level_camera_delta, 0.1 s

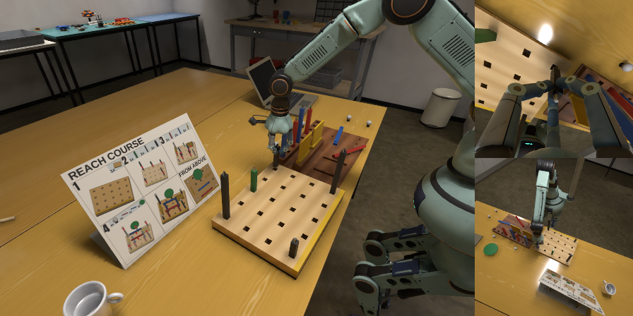R 138 523 784, 1 100 1, 59 -2 80, 9, tips 0 -10 143, 13 5 145, -13 5 145. Base. Camera 1373, -1 58 81, 100 1 0

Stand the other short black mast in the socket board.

R500504500500500501491t500507496i479495488m520495489 B500500500
